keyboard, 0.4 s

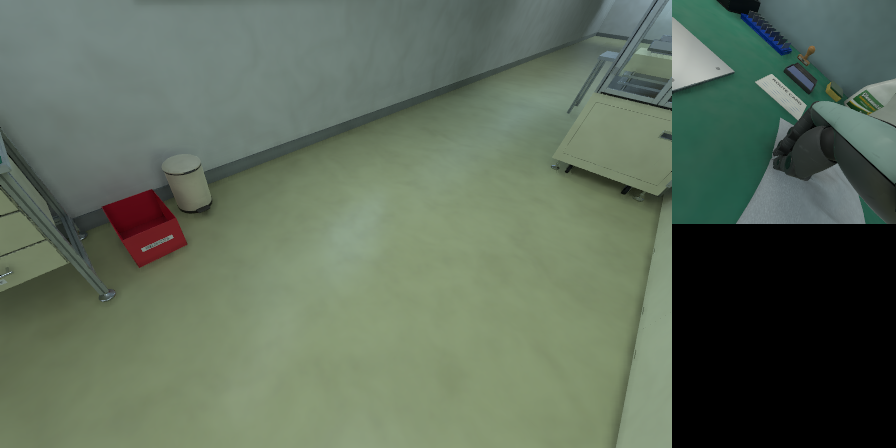R -1454 554 742, -1 100 0, -79 -1 61, 0, tips 14 37 125, 21 49 125, 5 50 125, -11 47 121, -28 48 110. Base. Camera 1430, 4 68 74, 100 -6 0

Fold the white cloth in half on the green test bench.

> d6 r35 w3 k10 e1 j9 thumb 0 1 0
